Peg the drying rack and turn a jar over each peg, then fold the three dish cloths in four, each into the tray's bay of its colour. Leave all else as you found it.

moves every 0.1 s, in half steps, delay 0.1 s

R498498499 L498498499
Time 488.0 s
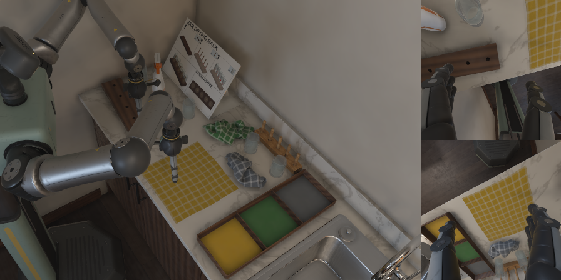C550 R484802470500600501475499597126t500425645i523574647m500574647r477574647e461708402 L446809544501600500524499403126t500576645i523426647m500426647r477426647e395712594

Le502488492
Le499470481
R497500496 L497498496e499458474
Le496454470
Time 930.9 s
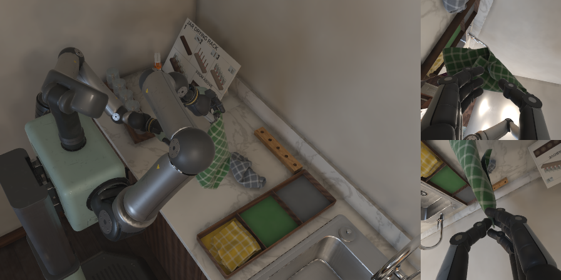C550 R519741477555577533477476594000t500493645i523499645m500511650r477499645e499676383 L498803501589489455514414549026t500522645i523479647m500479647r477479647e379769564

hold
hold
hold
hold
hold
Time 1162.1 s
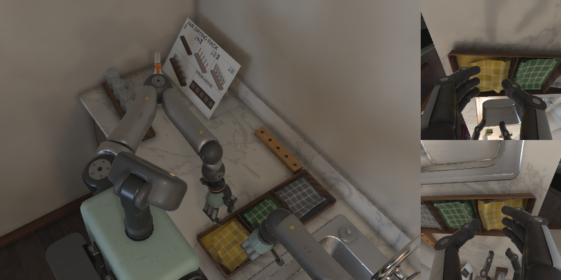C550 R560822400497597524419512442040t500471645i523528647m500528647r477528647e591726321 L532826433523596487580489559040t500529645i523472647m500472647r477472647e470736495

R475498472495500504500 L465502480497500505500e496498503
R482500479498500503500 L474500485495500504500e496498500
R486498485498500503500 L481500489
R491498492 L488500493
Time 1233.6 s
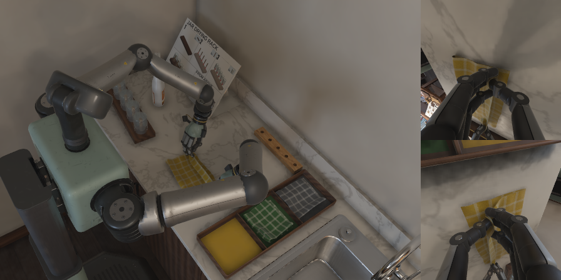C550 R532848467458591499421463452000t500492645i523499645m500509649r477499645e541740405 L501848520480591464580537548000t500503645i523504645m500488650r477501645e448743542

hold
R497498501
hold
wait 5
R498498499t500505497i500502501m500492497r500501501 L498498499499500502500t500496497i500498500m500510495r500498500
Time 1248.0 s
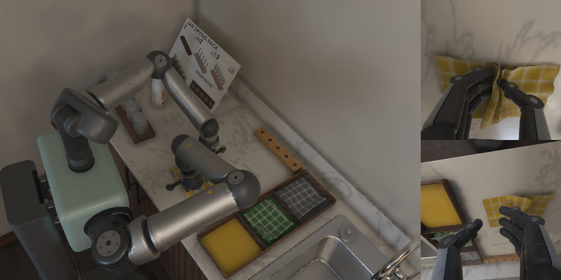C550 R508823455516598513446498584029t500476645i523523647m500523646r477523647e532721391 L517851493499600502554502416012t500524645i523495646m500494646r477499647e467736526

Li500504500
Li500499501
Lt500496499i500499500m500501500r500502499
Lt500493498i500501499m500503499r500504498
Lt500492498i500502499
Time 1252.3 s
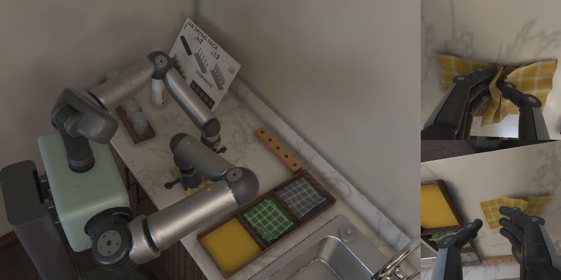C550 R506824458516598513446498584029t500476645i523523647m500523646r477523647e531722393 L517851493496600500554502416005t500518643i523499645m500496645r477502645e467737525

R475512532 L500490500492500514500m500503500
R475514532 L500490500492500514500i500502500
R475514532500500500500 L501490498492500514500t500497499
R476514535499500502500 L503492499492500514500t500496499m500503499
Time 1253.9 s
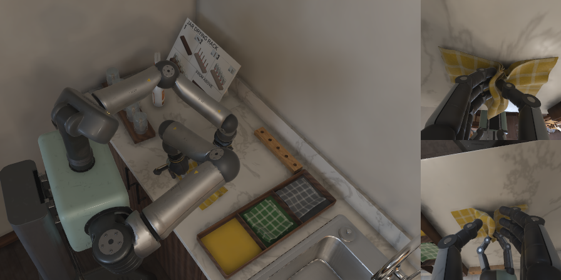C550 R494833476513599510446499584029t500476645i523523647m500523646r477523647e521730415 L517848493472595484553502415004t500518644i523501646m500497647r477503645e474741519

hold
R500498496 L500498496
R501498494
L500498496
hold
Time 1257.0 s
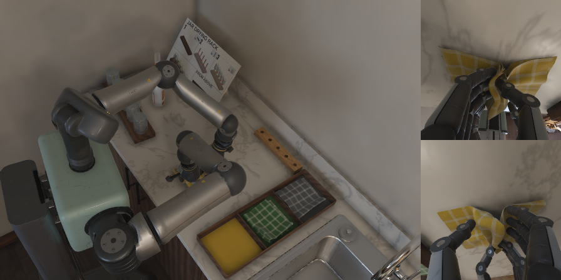C550 R504846478508599513445493583054t500463645i523535647m500535646r477535647e526740411 L518848493472595484553502415003t500517644i523501645m500496647r477503645e474741518

Rt500505500i500495500m500495500r500495500
Rt500505500i500495500m500495500r500495500
R498498499498500499500t500505500i500494500m500495500r500495500
R497498501t500505500i500494500m500495500r500495500
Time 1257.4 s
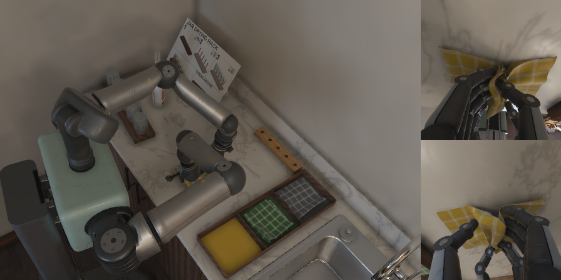C550 R504846478508599513445494584043t500468645i523529647m500529646r477530647e526740411 L518848493472595484553502415003t500517644i523501645m500496647r477503645e474741518

Rt500506500i500494500m500495500r500495500
R496500500t500506500i500494500m500495500r500495500
R496500500t500506500i500494500m500495500r500495500
Rt500506500i500494500m500495500r500495500
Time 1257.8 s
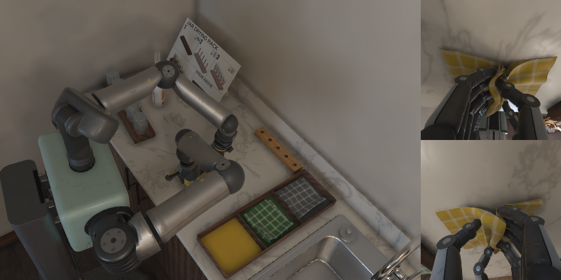C550 R503846479508599512445494584032t500474645i523522647m500524646r477524647e525740412 L518848493472595484553502415003t500517644i523501645m500496647r477503645e474741518

R498498499t500506500i500494500m500496500r500495500
R497498501498500499500t500506500i500494500m500495500r500495500
Rt500506500i500494500m500496500r500495500
R497498501t500506500i500494500m500496500r500495500
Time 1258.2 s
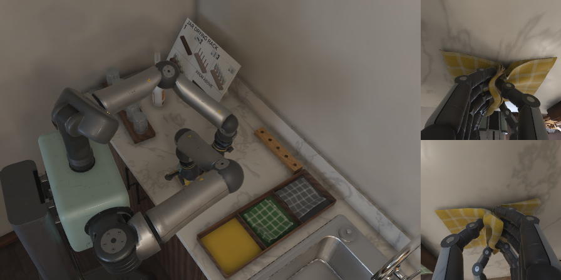C550 R503846479509599511445495584020t500481645i523516647m500518646r477518647e525740413 L518848493472595484553502415003t500517644i523501645m500496647r477503645e474741518

Rt500506500i500494500m500495500r500495500
R498498499t500506500i500494500r500495500
R497498501t500506500i500494500m500495500r500495500
Rt500506500i500494500m500495500r500495500
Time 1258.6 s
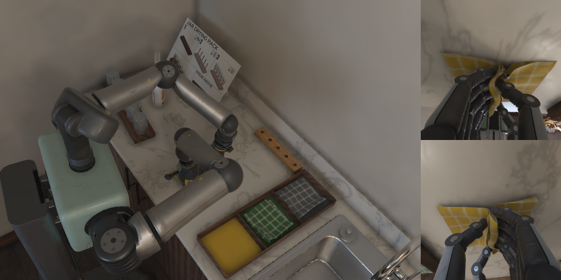C550 R503846480509599511445495584009t500487645i523508647m500514647r477512647e524740414 L518848493472595484553502415003t500517644i523501645m500496647r477503645e474741518

R496498500499500497500t500506500i500493500m500495500r500495500
Rt500506500i500493500m500494500r500495500
Rt500507499i500495499m500494500r500494500
Rt500503499m500493499r500494500
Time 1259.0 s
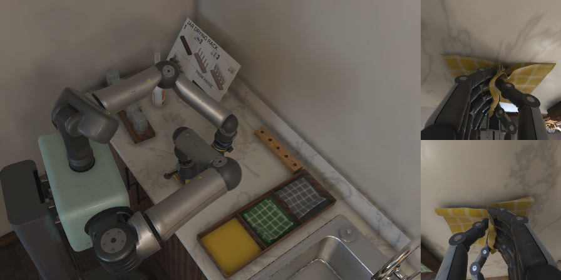C550 R502846480510599511445496584003t500490646i523503648m500512648r477508647e523740415 L518848493472595484553502415004t500517644i523501645m500496647r477503645e474741518

Rm500494498r500493499
Rt500506498i500497499r500498499
Rt500510496i500495498m500493497r500497498
Rt500513494i500494497m500492496r500496497
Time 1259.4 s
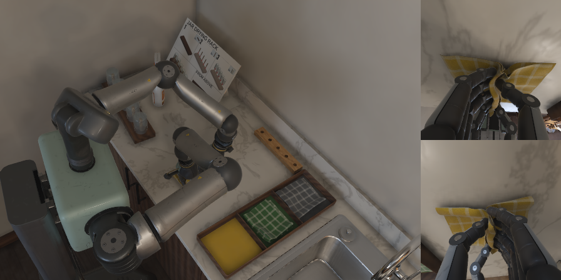C550 R502846480510599511445496584003t500490647i523502648m500511648r477505647e523740415 L518848493472595484553502415004t500517644i523501645m500496647r477503645e474741518

Rt500512495
Rr500496498
hold
hold
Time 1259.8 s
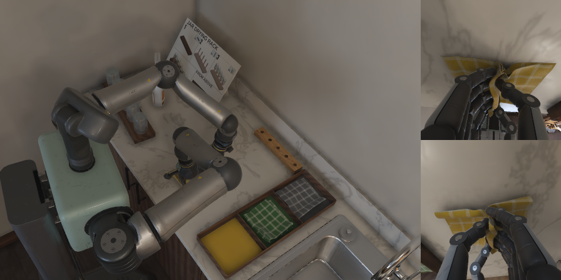C550 R502846480510599511445496584003t500492646i523500646m500512648r477504646e523740415 L518848493472595484553502415004t500517644i523501645m500496647r477503645e474741518

Rm500490497
R499496497498502499500 L499494497
R499490497499502497500e495490504 L499488497502500497500
R497482496501500494500e493482505 L498480499503500495500
R496476495502500492500 L497472498504498493500
R496468495502500492500 L497466498502498492500
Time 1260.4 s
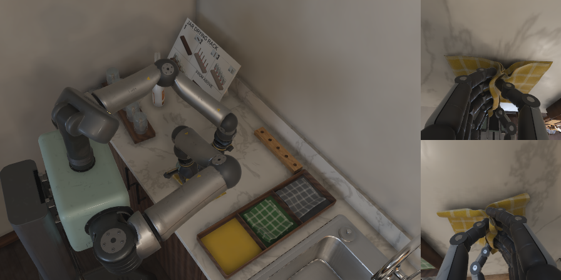C550 R502844480512599511446498584002t500492646i523500646m500512649r477504646e522737416 L518846493474595485553501415004t500517644i523501645m500496647r477503645e473739520

R498460495501498494500 L499458497503496490500
R502458492501494494500 L499454497504494493500
R503458490500492496500 L499452497503492495500
R503458490499492497500 L498452495502492497500
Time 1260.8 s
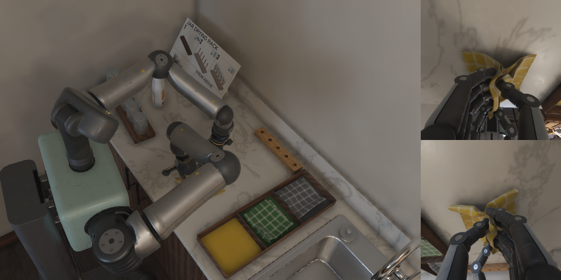C550 R502836480517598512444499583002t500492646i523500646m500512649r477504646e522732415 L518837493480597487556500417004t500517644i523501645m500496647r477503645e468733524

R504458489498490499500 L498452495501488498500
R503460486500486500500 L497454494501484498500
R504460484500484500500e508470473 L495456493502480501500
R506464481500480500500e510472469 L495460488502476501500
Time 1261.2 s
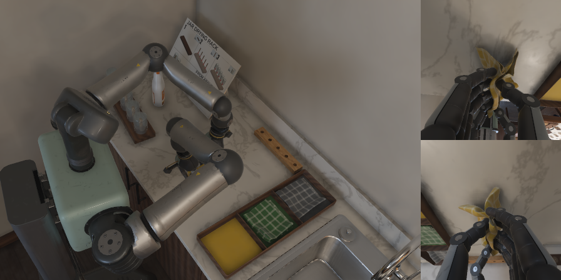C550 R504828478517598514437500578002t500492646i523500646m500512649r477504646e523726410 L518827492484598486563499423004t500517644i523501645m500496647r477503645e464728526

R508470477500476500500e513476464 L494468485500474500500
R510474474499474502500 L493474484500472500500
R509478475499474502500 L494476485500472500500e488486505
R509478475500474500500 L493476484500472500500e490482501
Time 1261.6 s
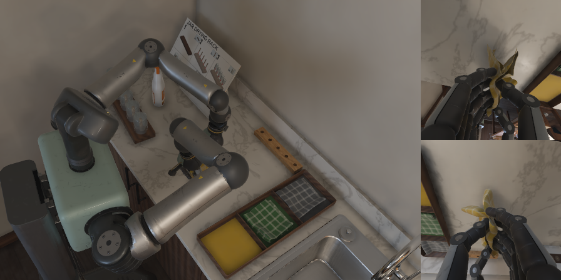C550 R505821474514598516425500566002t500492646i523500646m500512649r477504646e525720403 L517820490486598483577500437003t500517644i523501645m500496647r477503645e461726529

R510478474500476500500 L491476483500472500500e490492506
R509480475500476500500 L490480481500472500500e491500508
R508482474499474502500 L487484479501472503500
R506486473499474502500 L483488477501472503500i500501500
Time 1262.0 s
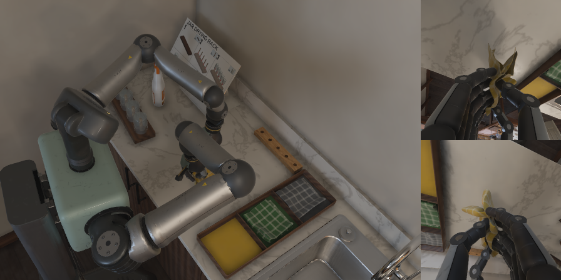C550 R508816469511598519413500550002t500492646i523500646m500512649r477504646e528717394 L516816487490598481589500455003t500517644i523501645m500496647r477503645e457723531

R504488472501474503500 L481490473501472503500
R502490471501474503500 L480492470500472504500
R501492470500474504500 L480492470502472505500t500495498
R500494472502474505500 L479492472502472505500m500505498
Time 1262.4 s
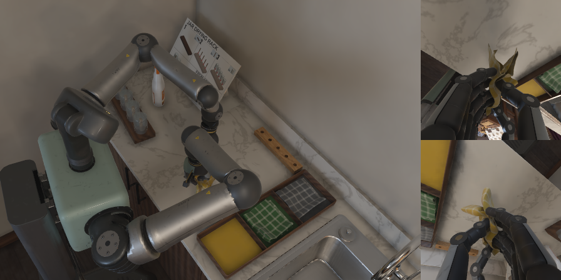C550 R509814463504598521404498529002t500493646i523500646m500512649r477503646e532715384 L512813481492597479597503477003t500517644i523502645m500496647r477503645e455725533

R500494472502474505500 L479494472500472504500
R501494470500476504500 L477494471500472504500
R500492472501474503500 L472494468501472503500
R497494473501474503500e504498468 L470496467501474503500
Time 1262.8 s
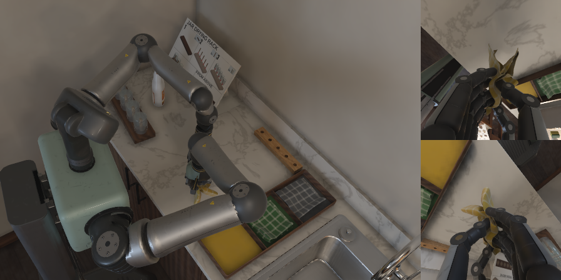C550 R509813457497598521401495510002t500493646i523500646m500512649r477503646e534716375 L507812475493597478600506499003t500517644i523502645m500496647r477503645e453726535

R494496469500474504500e502496469 L467498465500476504500
R489498466500476504500 L467500465500480504500
R483498465500476504500 L467500465500480504500
R478500465498474503500 L467500465498480503500e500500500
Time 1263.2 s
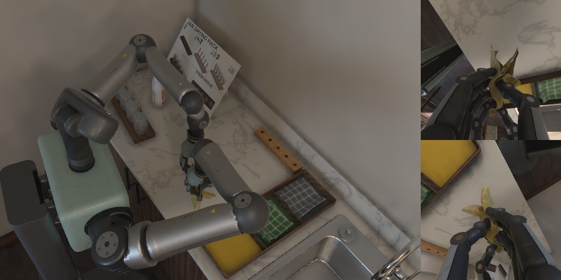C550 R508812451491597521401492493002t500493646i523500646m500512649r477503646e534715369 L501812468495597477599509515003t500517644i523502645m500496647r477503645e453727535

R478500465498474503500 L467500465498480503500
R478500465499476506500 L467500470498482503500
R479500468500478504500 L470500472501484503500
R482500471498482503500 L474500474501484503500
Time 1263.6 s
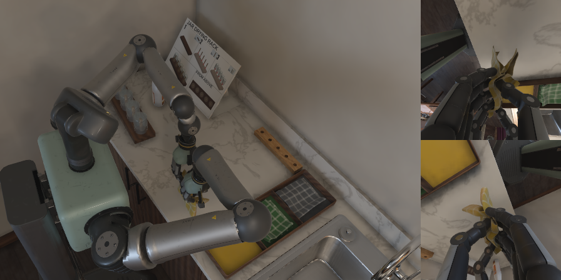C550 R504812444484597518404489474002t500493646i523499646m500513649r477503646e535715364 L495812461496597475595512529003t500517644i523502645m500496647r477503645e453728536

R484500475498484503500 L477500476499486502500
R485500478499486502500 L479500481499488502500
R487500481499488502500 L483498486499490502500
R490500485499492502500 L486498488499494502500
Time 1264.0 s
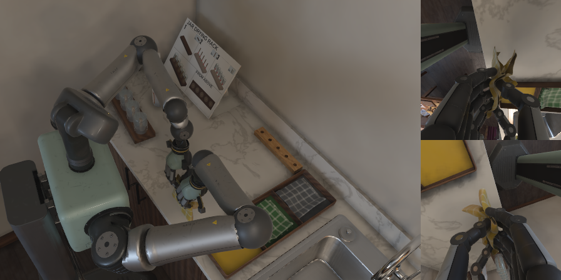C550 R500813438480597515408487462002t500493646i523499646m500513649r477503646e535716361 L490813456497597475591513539003t500517644i523502645m500496647r477503645e454729535

R492500489499494502500 L489500491499496502500
R495500493 L492500493
R497500496500498500500 L497498498500498500500
L497498501
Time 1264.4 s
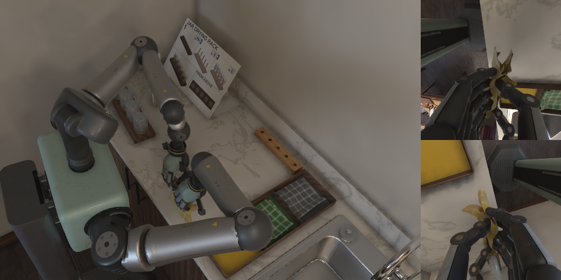C550 R499813436478597513411486457002t500493646i523499646m500513649r477503646e535716360 L488813453497596474589514543003t500517644i523502645m500496647r477502645e454729535

R498498499
hold
hold
hold
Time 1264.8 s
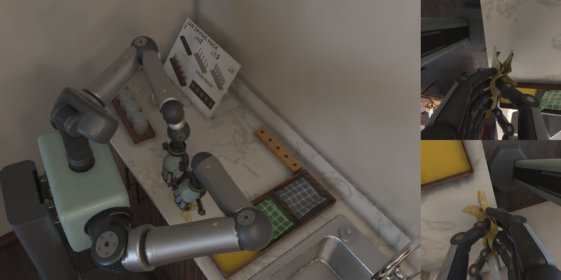C550 R499813436478597513411486457002t500493646i523499646m500513649r477503646e535716360 L488813453497596474589514543003t500517644i523502645m500496647r477502646e454729535

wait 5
B500495501
B500486505
B501474510
B501461514
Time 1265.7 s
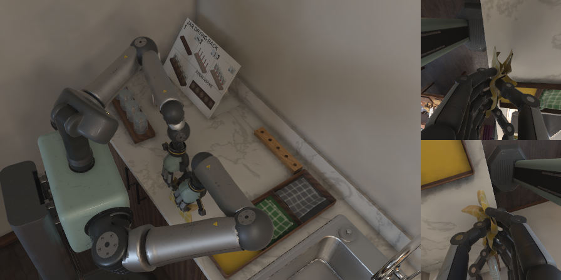C550 R500813435478597512411486456002t500493646i523499646m500513649r477503646e539716356 L489813452498596473589514544003t500517644i523502645m500496647r477502646e455729531

B501452518
B502444521
B502439522
B502438523
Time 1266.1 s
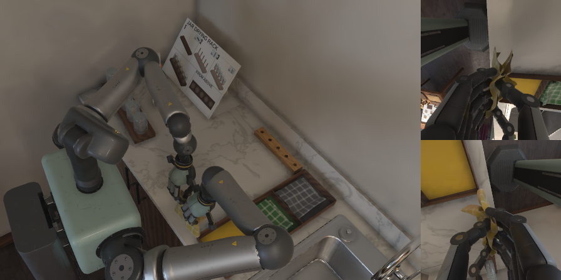C550 R508813421477597512414486451002t500493646i523499646m500513649r477503646e549716346 L496813437499596474586514548003t500517644i523502645m500496647r477502646e458729517

B503438524
B503441523
B502446520
B501454517
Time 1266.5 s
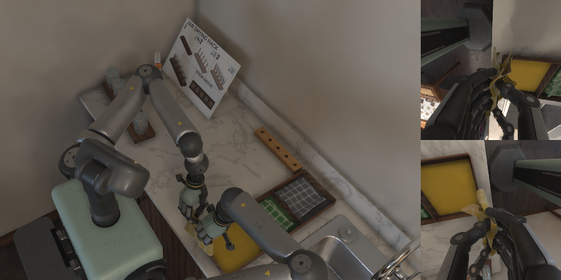C550 R520813404477597510417486445002t500493646i523499646m500513649r477503646e566716333 L507813419501596474583514554003t500517644i523502645m500496647r477502646e462729496

B501464513
B500476509
B500488505
L492500507500500500500
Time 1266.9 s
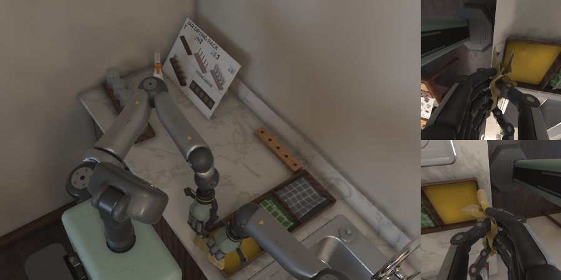C550 R528813393476597510420486442002t500493646i523499646m500513649r477503646e576716325 L514813408501597474580514558003t500517644i523502645m500496647r477502646e466729484

hold
hold
hold
hold
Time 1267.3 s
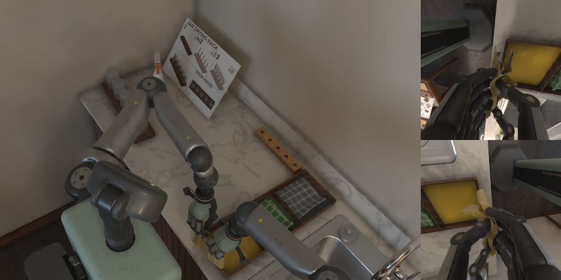C550 R527813394476597509420486442002t500493646i523499646m500513649r477503646e577716325 L513813409501597474580514558003t500517644i523502645m500496647r477502646e466729483

R500498496
hold
hold
R504498505 L503498506
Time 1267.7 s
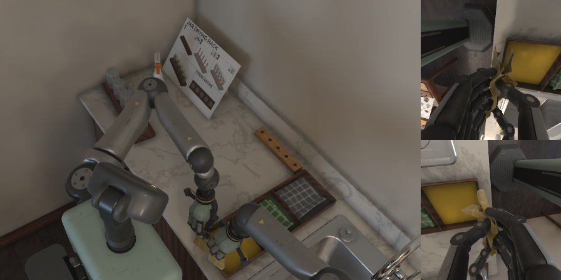C550 R528813393476597509420486442002t500493646i523499646m500513649r477503646e577716325 L514813408501597474580514558003t500517644i523502645m500496647r477502646e466729483

R516496509503500499500 L515496511501500498500
R526494515504500497500 L525494516504500497500
R535494520502500497500 L532494520505498496500
R543492526503500495500 L543494526503498495500
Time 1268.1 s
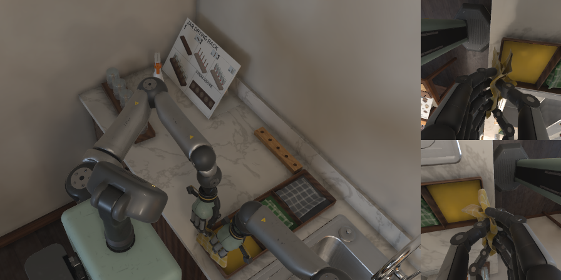C550 R532812396477597511420488442002t500493646i523499646m500513649r477503646e577716325 L518812412503597476580513558003t500517644i523502645m500496647r477502646e467729483

R549492535504498493500 L549492535503498495500
R555492538506498494500 L553494537503498495500
R556494539505500496500e495494513 L555496538506498494500
R559496538503500495500 L557498537506498494500
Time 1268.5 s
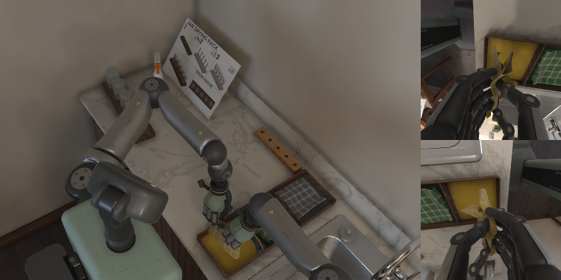C550 R542811403480597513420492440002t500493646i523499646m500513649r477503646e576716326 L528811418506597477580509559003t500517644i523502645m500496647r477502645e468728482

R556496539504498493500 L557498537504500493500e516492488
R556498539506498494500 L557498537504500493500
R555500538506500494500 L554500535503498495500
R552502534503500495500 L552502534505498496500
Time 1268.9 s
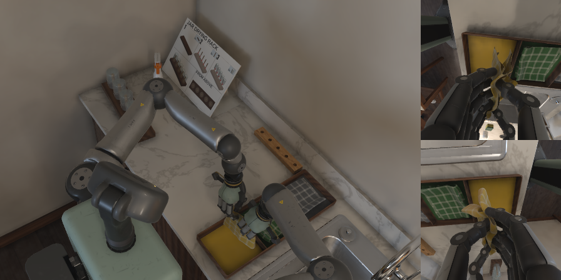C550 R555811412484597515420496439002t500493646i523499646m500513649r477503646e575715330 L541811427510598480580504560003t500517644i523502645m500496647r477502645e472727480

R548502534503498495500 L549502532506498494500
R546502533506498494500 L545504530504498493500
R542504531506498494500 L540506527503498495500
R536508525505498496500 L535508524503496495500
